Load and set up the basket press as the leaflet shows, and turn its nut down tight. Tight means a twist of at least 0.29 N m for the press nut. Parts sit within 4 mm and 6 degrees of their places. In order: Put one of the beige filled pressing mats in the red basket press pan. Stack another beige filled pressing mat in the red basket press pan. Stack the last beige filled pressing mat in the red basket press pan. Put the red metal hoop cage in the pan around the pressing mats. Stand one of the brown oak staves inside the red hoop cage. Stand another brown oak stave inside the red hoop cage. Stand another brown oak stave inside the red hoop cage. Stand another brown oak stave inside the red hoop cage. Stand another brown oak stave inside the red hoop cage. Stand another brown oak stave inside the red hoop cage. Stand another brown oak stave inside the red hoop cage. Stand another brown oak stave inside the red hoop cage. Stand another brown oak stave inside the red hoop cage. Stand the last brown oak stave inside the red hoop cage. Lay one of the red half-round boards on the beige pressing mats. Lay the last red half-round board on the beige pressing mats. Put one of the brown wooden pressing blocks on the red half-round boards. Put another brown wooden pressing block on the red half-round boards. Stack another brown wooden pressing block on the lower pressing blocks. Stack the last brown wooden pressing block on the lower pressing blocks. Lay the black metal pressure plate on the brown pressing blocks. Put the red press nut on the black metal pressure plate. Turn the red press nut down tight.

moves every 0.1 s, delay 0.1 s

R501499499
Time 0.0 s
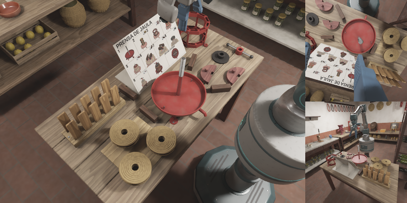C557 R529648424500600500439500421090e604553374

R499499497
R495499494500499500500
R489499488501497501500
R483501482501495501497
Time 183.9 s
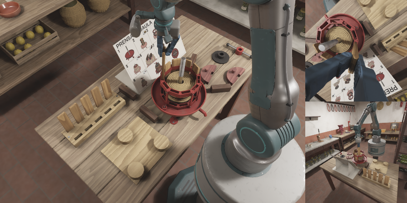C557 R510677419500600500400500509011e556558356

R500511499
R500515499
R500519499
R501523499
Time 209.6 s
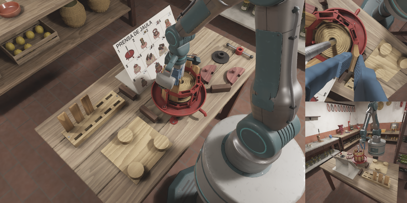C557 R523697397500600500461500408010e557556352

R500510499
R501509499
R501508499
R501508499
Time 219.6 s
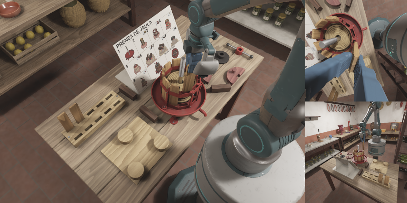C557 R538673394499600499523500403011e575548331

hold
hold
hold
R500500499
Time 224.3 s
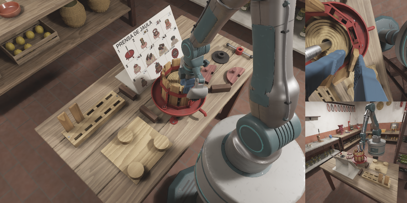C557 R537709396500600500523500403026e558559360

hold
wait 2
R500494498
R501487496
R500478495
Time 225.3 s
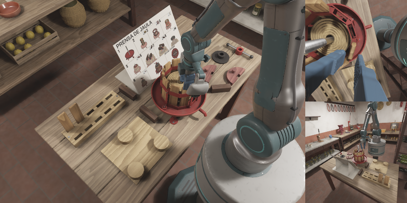C557 R534698392500600500523500403026e563554349

R451491480500494500500
R449495486499492500500
R448496490499492501500
R447498492499491501500
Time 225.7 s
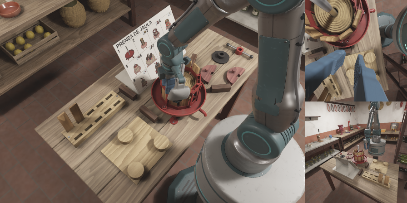C557 R514694384501600501531500405026e556554344

R447501492499490501500
R446504494500490501500
R446506496500490501500
R446506497500489501500
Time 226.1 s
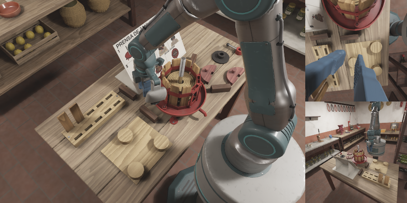C557 R491694381501600500543500410026e544558345

R446506498500489501500
R447507499500489501500
R449508500499490501500
R449508502499490501500
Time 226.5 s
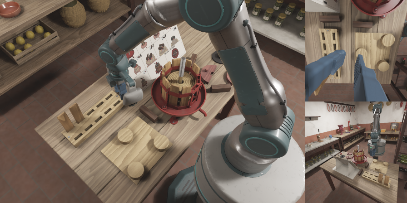C557 R468697379501600501557500418026e529567347

R448509503500490502500
R449511502500491502500
R450512501500492501500
R451512501500493501500
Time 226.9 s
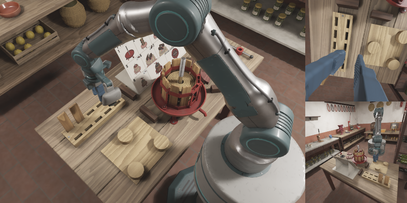C557 R446701380501600500568499427026e515578349

R450513501501494501500
R451516501501495501500
R454520501
R467526501500499502500
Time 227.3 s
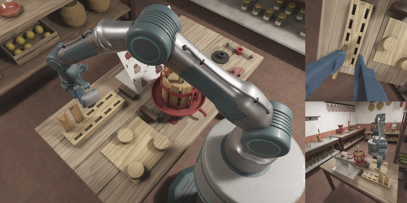C557 R425707380501600500575499433026e501595350

R480529501
R492526501
R497521502
R499515502
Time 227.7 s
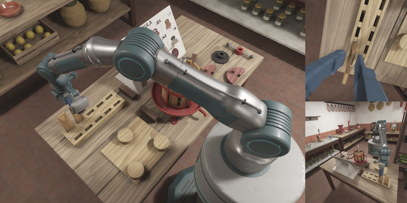C557 R414719380501600500575499434026e493610351

R500510502
R501504501
hold
hold
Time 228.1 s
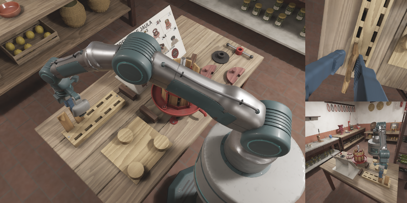C557 R413724381500600500575500434026e492613352

R502499500500500500474
hold
hold
R501498500
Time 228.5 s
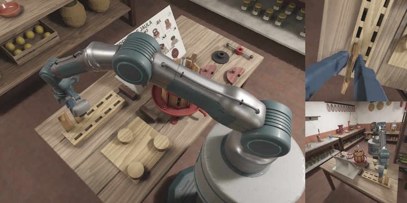C557 R413724381500600500575500434011e492613352

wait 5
R502498501
R503497501
hold
R502498501
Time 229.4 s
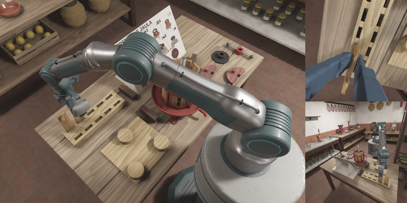C557 R414724381500600500575500434011e492613352

hold
hold
R502493500
R502487500
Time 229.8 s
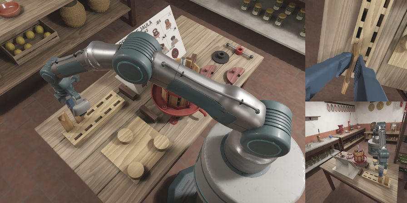C557 R414724381500600500575500434011e492613352

R502482500
R501480500
R502475500
R504468499
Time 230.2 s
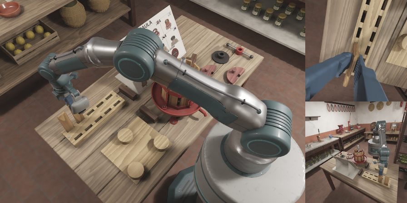C557 R414718381500600500575500434011e494609352

R513460498
R522455498
R531455500
R537459501
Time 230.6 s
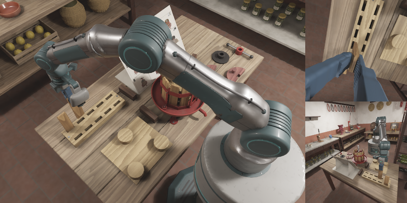C557 R418703381499600501575501434011e500597350

R541464503
R544467504
R547470505
R548471506
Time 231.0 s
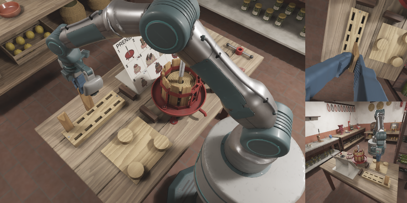C557 R434687382499600500575501434011e514579348

R549474506
R550476506
R551479506
R551481507
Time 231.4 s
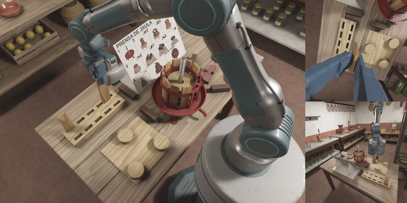C557 R454676384499600500575501434011e530566346

R550483506
R550484505
R551484506
R552484507
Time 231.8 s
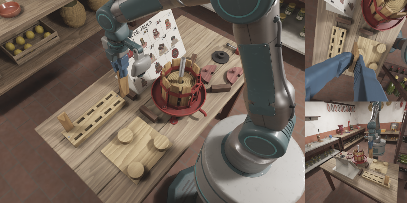C557 R475669387499600500575501434011e546557342

R553486507
R554487507
R554487508
R553488510
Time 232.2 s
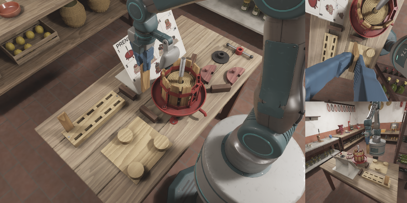C557 R497664390499600500575501434011e561551337

R553489511
R553490512
R553492512
R553495512
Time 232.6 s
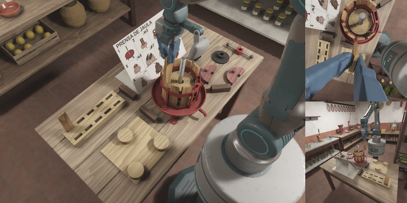C557 R519659395499600500575501434011e573548330

R552499512
R550503512
R543510511
R533517509
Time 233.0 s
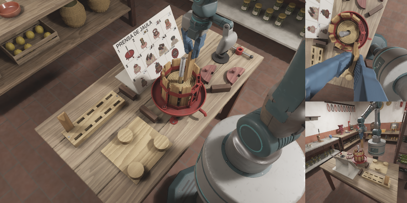C557 R541659400499600500575501434011e578548326

R519520505
R507520501
R501518499
R500517498
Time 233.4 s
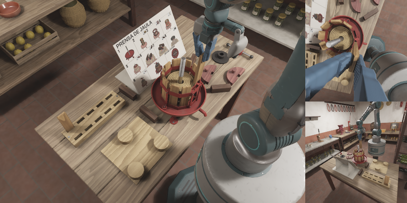C557 R550667403500600500575500434011e578548330

R500515498
R500512499
R500506499
hold
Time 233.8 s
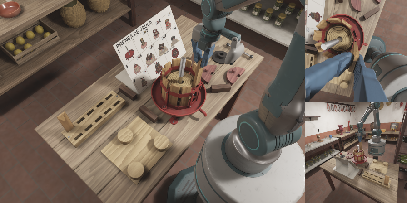C557 R549674403500600500575500434011e576549335

hold
hold
hold
R500499498
R499500498
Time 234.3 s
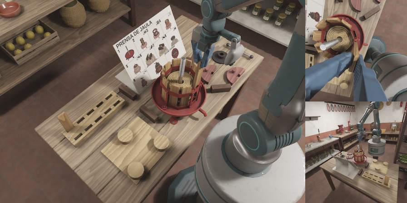C557 R549674403500600500575500434011e576549335

hold
hold
hold
R502500499
R502503499
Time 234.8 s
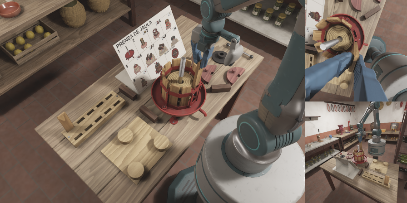C557 R549675403500600500575500434011e576549335

R501505499
R501507499
R501509498
R500511498
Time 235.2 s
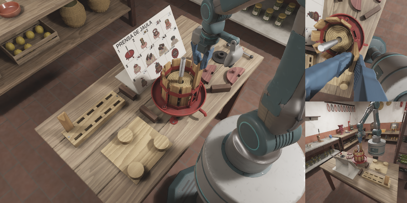C557 R550677403500600500575500434011e575549337

R500515498
R500520499
R501524499
R501525499
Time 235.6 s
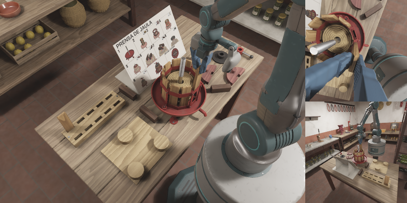C557 R549684403500600500575500434011e573550342

R500525498
R500525498
R500521498
R501516498
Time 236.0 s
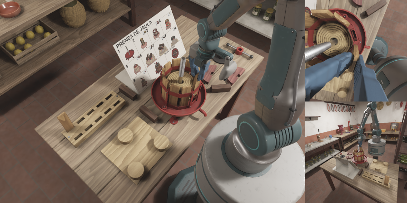C557 R549696403500600500575500434011e569553352

R501511498
R501509498
R501508498
R500508498
